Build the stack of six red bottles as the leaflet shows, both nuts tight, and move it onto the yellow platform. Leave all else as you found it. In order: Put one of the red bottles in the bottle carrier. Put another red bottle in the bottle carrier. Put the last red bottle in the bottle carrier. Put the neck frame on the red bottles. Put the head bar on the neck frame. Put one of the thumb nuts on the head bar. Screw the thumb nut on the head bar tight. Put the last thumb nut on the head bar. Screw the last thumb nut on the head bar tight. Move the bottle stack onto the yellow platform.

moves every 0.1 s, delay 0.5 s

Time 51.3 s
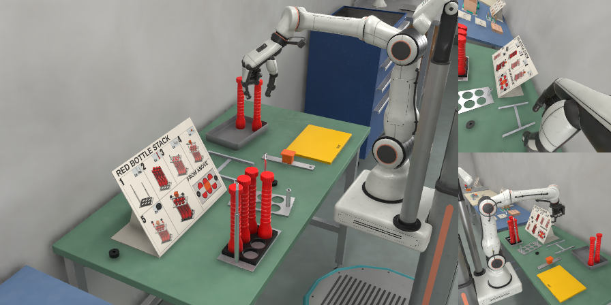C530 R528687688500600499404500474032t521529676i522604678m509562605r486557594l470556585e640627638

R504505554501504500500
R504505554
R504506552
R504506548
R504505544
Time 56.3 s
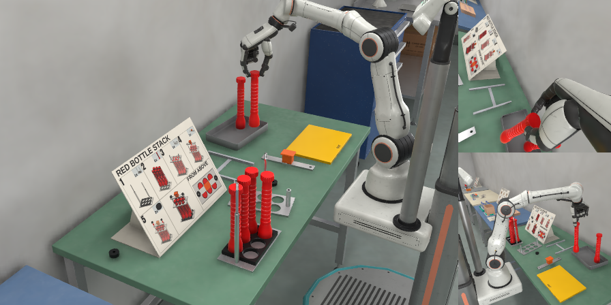C530 R527681725500600501401500487016t521540676i523593677m509562594r486558584l470558576e625631656

R501490446499497500500
R503491445499497500500
R504491446499497500500
R505492446
R507493447499498500500
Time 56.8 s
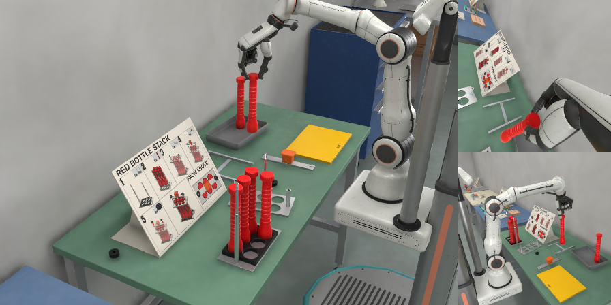C530 R524673696500600501401500485016t521540676i523593677m509563590r486559580l469559572e635627642

R510494446499497500500
R511495445499497500500
R511496445499497500500
R510497445
R510498448498498500500
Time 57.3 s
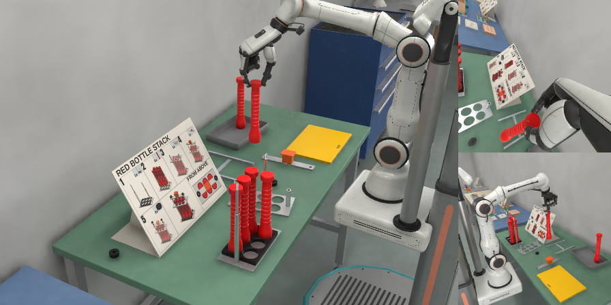C530 R525668666500600501402500481017t521540676i523593677m509564589r485560580l469559572e647627633

R511498447498497500500
R513499446
R514501445499498501500t503520494i502481495r500501499
R513502446499498500500
R512502446498498500500
